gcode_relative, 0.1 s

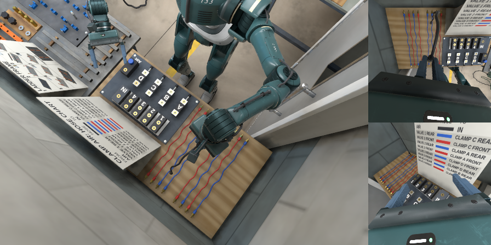R 491 -139 300, 61 65 -46, 73 -68 1, 110. L 544 356 455, 17 -5 -98, -24 -97 1, 14. Base. Camera 640 366 1208, -15 -12 -98, -62 79 0

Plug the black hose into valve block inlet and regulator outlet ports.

T1 G91 G1 X-0.2 Y-3.3 Z-3.1 A-0.8 B0.9 C1.1 S110.0
T2 G91 G1 X-3.1 Y-4.3 Z1.1 A-0.3 B-0.7 C-2.1 S0.0
